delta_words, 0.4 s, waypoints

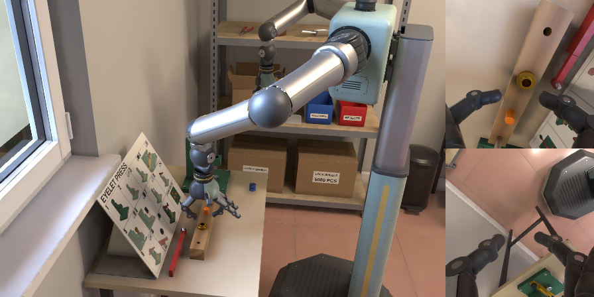R 192 741 1827, 0 100 0, 68 0 -74, 39, tips 0 -29 145, 23 102 129, 0 27 147, -23 102 129. L -43 864 1168, 3 100 2, -99 3 -15, 45, tips 0 33 131, 23 -102 129, 0 -30 130, -23 -102 129. Base. Camera 944, 1 47 88, 100 -1 0

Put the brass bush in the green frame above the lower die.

R right 0 tipaway 0 close 1t500500500i500500500m500500500r500500500 L left 4 down 1 near 6 tipnear 1 cw 1 close 1t500499499i500500499m500501500r500500500 B500500500
